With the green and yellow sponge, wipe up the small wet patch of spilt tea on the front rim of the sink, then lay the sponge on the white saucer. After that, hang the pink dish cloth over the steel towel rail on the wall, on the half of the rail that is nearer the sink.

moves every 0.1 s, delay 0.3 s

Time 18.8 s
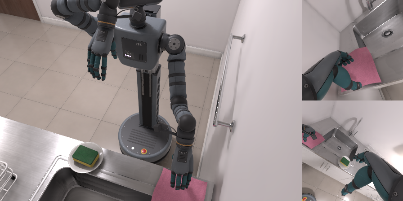C551 R459641405500600500469500405096t515488623i521606624m504606625r487607622l472604602e411615461 L525715334502600495515504599072t515497625i521410625m504410625r487409621l473408608e530706414

hold
hold
hold
hold
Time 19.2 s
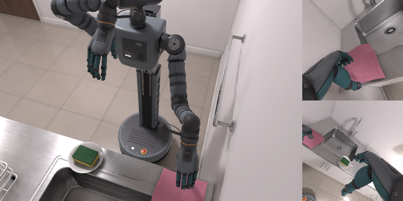C551 R459641405500600500469500405096t515488623i521606624m504606625r487607622l472604602e411615461 L527716335502600495514504599072t515497625i521410625m504410625r487409621l473408608e530706414

L498498501
hold
L498499502
hold
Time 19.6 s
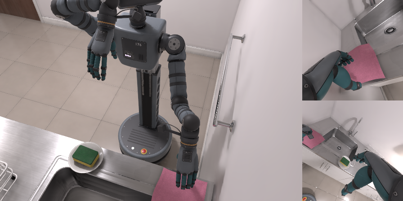C551 R459641405500600500469500405096t515488623i521606624m504606625r487607622l472604602e411615461 L527715335503600495514504599072t515497625i521410625m504410625r487409621l473408608e530706414

hold
L502511496t500499500i500503500m500503500r500504500l500503501
L504522492t500497500i500505500m500505500r500506500l500505501
L504526493m500505500
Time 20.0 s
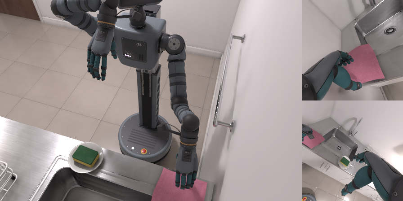C551 R459641405500600500469500405096t515488623i521606624m504606625r487607622l472604602e411615461 L526715335503600495514504599072t515497625i521410625m504410625r487409621l473408608e530706414

L502523497t500497500i500505500m500505500r500505500l500504500
L500520500t500497500i500504500
L499515501t500497500
L499508501t500497500
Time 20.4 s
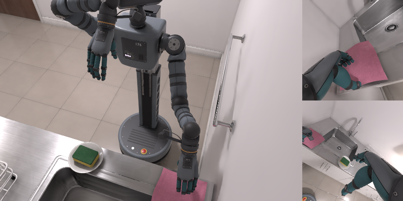C551 R459641405500600500469500405096t515488623i521606624m504606625r487607622l472604602e411615461 L528726331502600496514504599064t515494625i521415625m504415625r487415621l473414609e531708416

Lt500501500r500501500l500501500
Lt501493500i500505500m500503500r500506500l500506500
Lt501484498i500509499m500505499
L500500502t502478497i500512499m500507499r500505500l500505500
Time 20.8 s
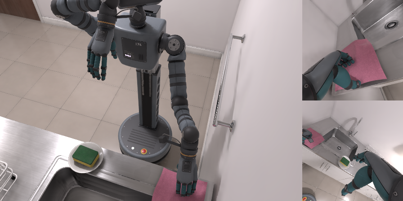C551 R459641405500600500469500405096t515488623i521606624m504606625r487607622l472604602e411615461 L528730331503600495514504599059t515492625i521418625m504417625r487417621l473415609e531710417

Lt501484498i500510499m500508499r500506500l500506500
Lt500494500m500507500r500508500l500508500
Lt499501501i500504500m500506500r500509500l500509500
Lt499503501m500504500r500508500l500507500
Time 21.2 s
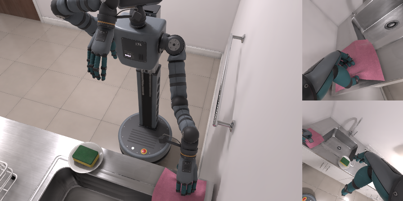C551 R459641405500600500469500405096t515488623i521606624m504606625r487607622l472604602e411615461 L528730331503600496514504599031t516472622i521429625m504425625r487424621l473423609e531710417

Lt500494499i500506500m500506500r500506500l500506500
L499500501t502480494i499513497m500509499r500504500
L499501501t504468487i499519494m501512497r500504500l500503500
Lt503473488i499517494m501511497r500505500l500504500
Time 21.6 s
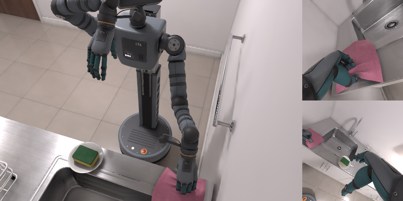C551 R459641405500600500469500405096t515488623i521606624m504606625r487607622l472604602e411615461 L528730331503600495514504599024t515472623i521434625m504432625r487435621l473433609e531710417

Lt502479490i500516494m500509497r500505500l500505500
L499500502t502479490i500517494m500509498r500505500l500505500
Lt503478489i499518493m500509497r500504500l500505500
L499501502t502477488i498519493m500509497r500504500l500504500
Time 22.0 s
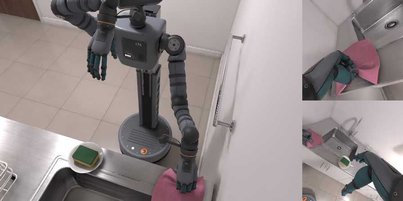C551 R459641405500600500469500405096t515488623i521606624m504606625r487607622l472604602e411615461 L528731331503600495514504599002t517457620i520441623m505440623r487439621l473437609e531710417

Lt502476487i499520492m500510496r500504500l500504500
L500502502
Lt503474487i499521492r500503500l500502500
Lt502474486m501509497l500502500
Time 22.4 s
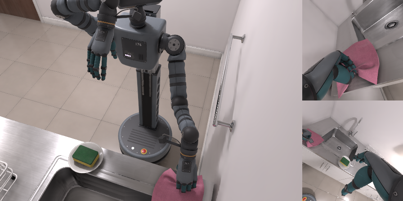C551 R459641405500600500469500405096t515488623i521606624m504606625r487607622l472604602e411615461 L528730331502600495514505599000t517458621i521442625m503443624r487445622l472443609e531710418

L499502502t501473486m501509497r500502500l500502500
Lt502472485i496522490m501510496r500502500l500503500
Lm501510496r500502500
L499498502501500499500t502471485r500502500
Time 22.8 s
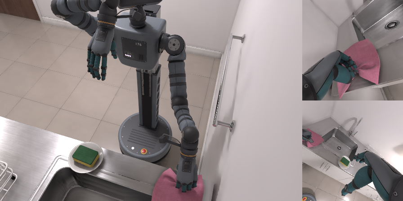C551 R459641405500600500469500405096t515488623i521606624m504606625r487607622l472604602e411615461 L528730331502600495514505599000t518458621i524443625m503445624r487448622l472446609e531710418

L498487502i498523490l500501500
L497475503500499500500t503471484i499524490m501510495r500501500l500501500
L496465505497498500500t503470484m501511495r500501500
L494462508493497500500t503470483i497524489r500502500l500501500
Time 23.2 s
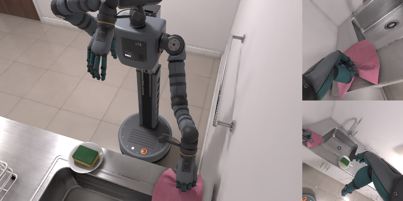C551 R459641405500600500469500405096t515488623i521606624m504606625r487607622l472604602e411615461 L528730331503600496514504599000t517457622i521442625m503446625r487450622l472448609e531710417

L493462510489496500500t503469483i499525489l500502500
L493463511486494501500m502511495
L493465512484494501500i498525489
L493467512484494501500t504468482i499525489r500501500
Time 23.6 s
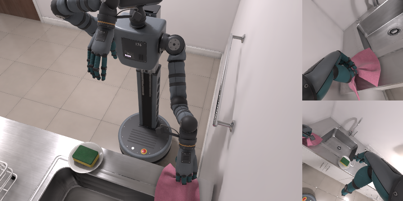C551 R459641405500600500469500405096t515488623i521606624m504606625r487607622l472604602e411615461 L526713333503599486510514599000t517458622i521443626m503447625r487452622l472450609e529708416

L493467511484494501500
L493467511484494501500i498525488m502511494
L493467512484494501500e503505505
L493471510485494501500e505503503
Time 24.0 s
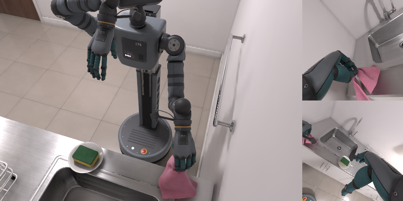C551 R459641405500600500469500405096t515488623i521606624m504606625r487607622l472604602e411615461 L523699337504594465501535594000t516458622i521444626m503448625r487453622l472451609e527712419

L496478507489496501500
L497487505494498500500
L498494503
hold
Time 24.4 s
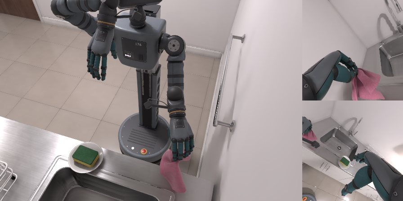C551 R459641405500600500469500405096t515488623i521606624m504606625r487607622l472604602e411615461 L520685340506582444492557582000t518458622i523444627m506447626r487453622l472451609e527714421

hold
hold
hold
hold
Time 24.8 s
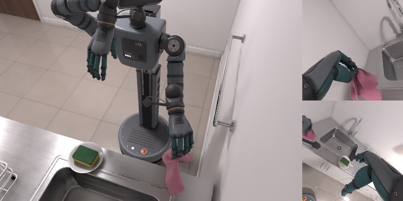C551 R459641405500600500469500405096t515488623i521606624m504606625r487607622l472604602e411615461 L520684340507581442492558581000t518458622i523444627m506447626r487453622l472451609e527714421

hold
hold
hold
hold
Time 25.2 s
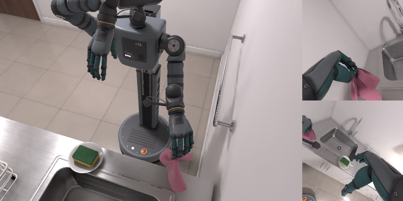C551 R459641405500600500469500405096t515488623i521606624m504606625r487607622l472604602e411615461 L520684340507582443492558581000t518458622i523444627m506447626r487453622l472451609e527714421

hold
hold
hold
hold
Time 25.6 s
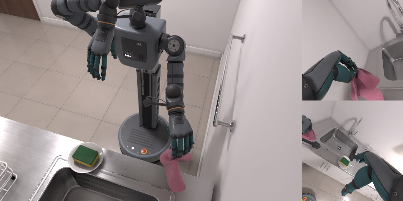C551 R459641405500600500469500405096t515488623i521606624m504606625r487607622l472604602e411615461 L520684340507582443492558581000t518458622i523444627m506447626r487453622l472451609e527714421

hold
hold
hold
hold
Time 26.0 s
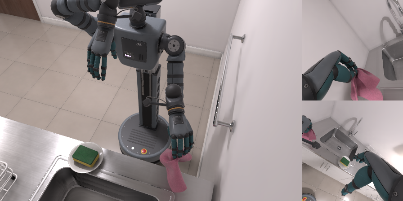C551 R459641405500600500469500405096t515488623i521606624m504606625r487607622l472604602e411615461 L520684340507582443492558581000t518458622i523444627m506447626r487453622l472451609e527714421

hold
hold
hold
hold
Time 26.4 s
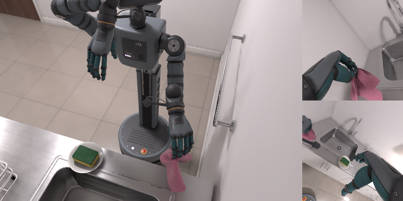C551 R459641405500600500469500405096t515488623i521606624m504606625r487607622l472604602e411615461 L520684340507582443492558581000t518458622i523444627m506447626r487453622l472451609e527714421

hold
hold
hold
hold
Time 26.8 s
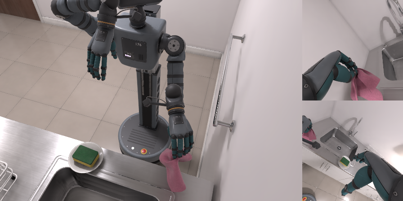C551 R459641405500600500469500405096t515488623i521606624m504606625r487607622l472604602e411615461 L520684340507582443492558581000t518458622i523444627m506447626r487453622l472451609e527714421

hold
hold
hold
hold
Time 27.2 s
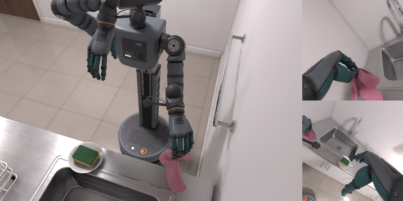C551 R459641405500600500469500405096t515488623i521606624m504606625r487607622l472604602e411615461 L520684340507582443492558581000t518458622i523444627m506447626r487453622l472451609e527714421

hold
L503494507498497499500
L507487514496494498500
L511479523493491496500
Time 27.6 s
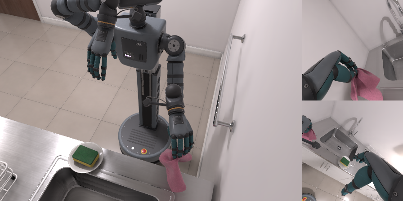C551 R459641405500600500469500405096t515488623i521606624m504606625r487607622l472604602e411615461 L520684340507582443492558581000t518458622i523444627m506447626r487453622l472451609e527714421

L514473529491487495500
L515470530491486494500
L516469530491486494500
L516470530491485494500
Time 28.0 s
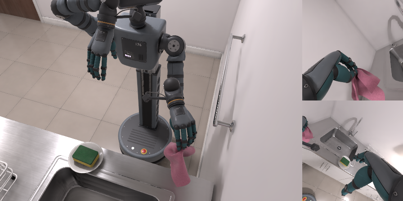C551 R459641405500600500469500405096t515488623i521606624m504606625r487607622l472604602e411615461 L524677347517576437486565575000t518458622i523444627m506447626r487453622l472451609e527715422

L516471530491485494500
L516471530491485494500t503468482
L516471530491485494500
L516470529490485494500
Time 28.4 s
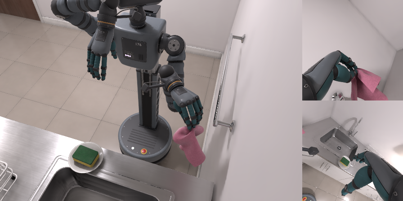C551 R459641405500600500469500405096t515488623i521606624m504606625r487607622l472604602e411615461 L532664360537565433477576561000t518457622i523444627m506447626r487453622l472451609e527713420

L516470529490486494500e496492493
L517471529491486494500e494492494
L517472529491485494500e502489492
L517474528491485494500
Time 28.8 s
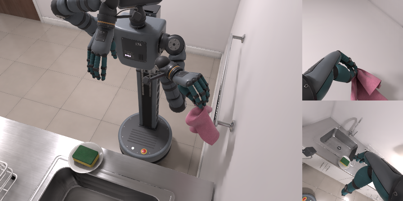C551 R459641405500600500469500405096t515488623i521606624m504606625r487607622l472604602e411615461 L540650372557551435473586543000t517457622i523444627m506447626r487453622l472451609e529709416

L520477527492484494500
L523484525493484494500
L526491522495483495500
L529500518497483496500
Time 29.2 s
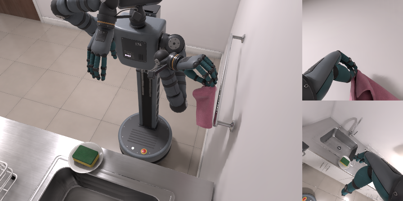C551 R459641405500600500469500405096t515488623i521606624m504606625r487607622l472604602e411615461 L549638384574537444473593525000t517457622i523444627m506447626r487453622l472451609e529704413

L529508515498483497500
L526520512498485498500e530520526
L519531510499488498500e528525534
L508537508499493498500
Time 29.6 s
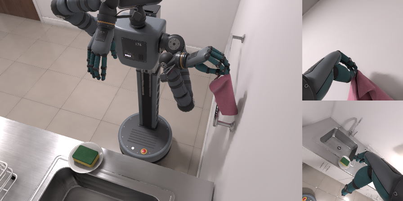C551 R459641405500600500469500405096t515488623i521606624m504606625r487607622l472604602e411615461 L563636394590528466475596511000t517457622i523444627m506446626r487453622l472451609e540706416

L498539505
L491539504
L487538505
L489535505e491518530
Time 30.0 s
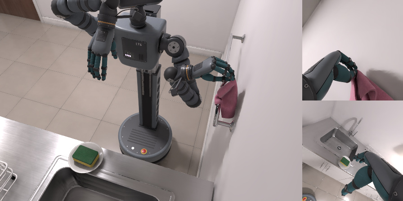C551 R459641405500600500469500405096t515488623i521606624m504606625r487607622l472604602e411615461 L568652398594524476477597507000t517457622i523444627m506446626r487453622l472451609e549718432

L491533504e489517529
L490530505e492511524
L487526505
L486522505e487508516
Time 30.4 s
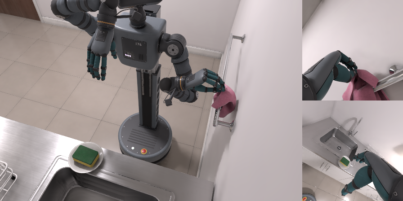C551 R459641405500600500469500405096t515488623i521606624m504606625r487607622l472604602e411615461 L564668399594525476476597507000t517457622i523444627m506446626r487453622l472451609e547726447

L488517505e482509515
L493509504e487505509
L497503502
hold
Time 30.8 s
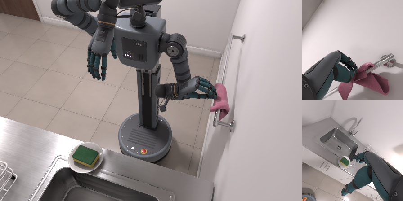C551 R459641405500600500469500405096t515488623i521606624m504606625r487607622l472604602e411615461 L559678401594525476476597507000t517457622i523444627m506446626r487453622l472451609e543730455

hold
hold
hold
hold
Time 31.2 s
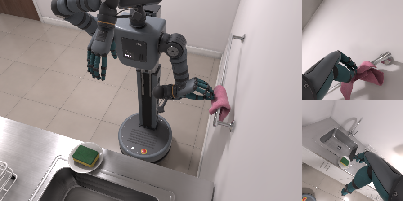C551 R459641405500600500469500405096t515488623i521606624m504606625r487607622l472604602e411615461 L558679401594525476476597507000t517457622i523444627m506446626r487453622l472451609e542730456

hold
hold
hold
hold
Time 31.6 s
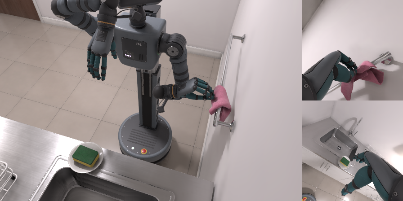C551 R459641405500600500469500405096t515488623i521606624m504606625r487607622l472604602e411615461 L558679401594525476476597507000t517457622i523444627m506446626r487453622l472451609e541730456

hold
hold
hold
hold
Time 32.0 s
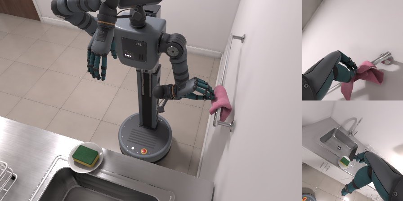C551 R459641405500600500469500405096t515488623i521606624m504606625r487607622l472604602e411615461 L558679401594525476476597507000t517457622i523444627m506446626r487453622l472451609e541730456

hold
Li496525488
Lt502477488i496518492m498508495r500495500l499496501
Lt500499498i498501497m498494498r500489501l498489501
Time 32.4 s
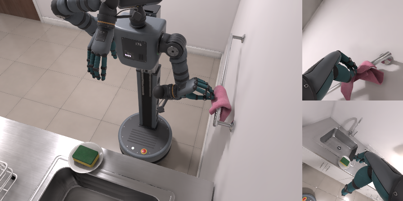C551 R459641405500600500469500405096t515488623i521606624m504606625r487607622l472604602e411615461 L558679401594525476476597507000t517457622i523444627m506446626r487453622l472451609e542730456

Lt499518502i500484500m499488499r499479501l499477501
Lt500523503i502485499m500484500r500479501l500482500
Lt500523503i501486500m500486501r501487499l501490499
Lt500510500i500495499m500492500r501493499l502494498
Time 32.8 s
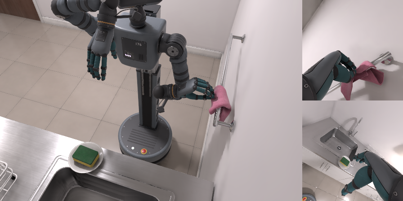C551 R459641405500600500469500405096t515488623i521606624m504606625r487607622l472604602e411615461 L558679401594525476476597507000t515457621i520442626m504443625r487446622l471443610e542730456

Lt500502500i500499500l501496499
hold
hold
hold
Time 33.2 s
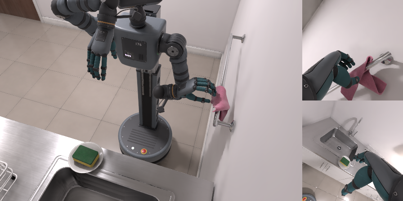C551 R459641405500600500469500405096t515488623i521606624m504606625r487607622l472604602e411615461 L558679401594525476476597507038t515480624i521427625m504427625r488428622l472427609e542730456

hold
hold
hold
hold
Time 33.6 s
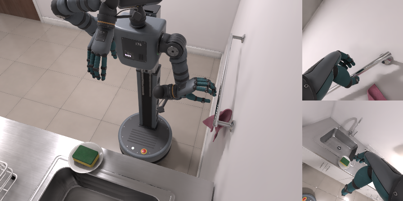C551 R459641405500600500469500405096t515488623i521606624m504606625r487607622l472604602e411615461 L558679401594525476476597507037t515479624i521428625m504427625r487427622l472425609e542730456

L493500504
L484502506
L476503507
L470504506
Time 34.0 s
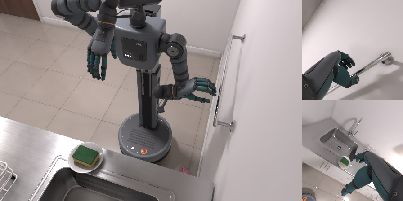C551 R459641405500600500469500405096t515488623i521606624m504606625r487607622l472604602e411615461 L558679401594525476476597507037t515479624i521428625m504427625r487427622l472425609e541730456

L464505503
L459506500
L464505500
L474503500
